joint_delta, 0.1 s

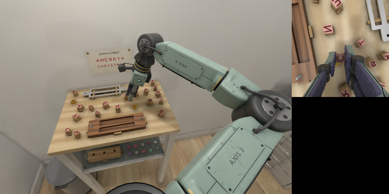R joints 70 101 -76 108 -63 84 -38, 684 -34 75, 7 33 -94, 98 -19 1, 15. Torso joints 581. Base. Camera 237 -16 475, 72 -14 -68, -19 -98 0

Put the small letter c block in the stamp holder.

R539498518559526509480497 T499 B500500500
